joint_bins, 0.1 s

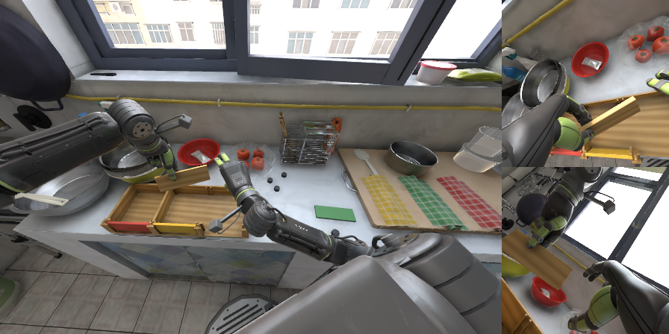R joints 10 26 -40 132 -38 -59 54, 481 -113 202, 78 3 -62, 62 3 78, 79, tips 16 0 125, 24 95 126, 6 94 126, -10 40 66, -22 39 59. L joints 95 21 -90 86 77 -83 64, 523 39 218, -31 1 -95, -95 4 31, 3, tips 15 -36 124, 26 -54 126, 9 -55 125, -10 -43 56, -22 -42 51. Torso joints 422. Base. Head -25 45. Camera 96 -35 613, 64 -30 -71, -42 -91 0

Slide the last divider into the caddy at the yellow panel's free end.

132 134 132 131 149 122 122 199 128 128 128 128 128 128 128 128 128 128 128 128 128 128 128 127 129 129 130 128 131 122 0 128 128 128 128 128 128 128 128 128 128 128 128 128 128 128 128 128 128 128 128 128
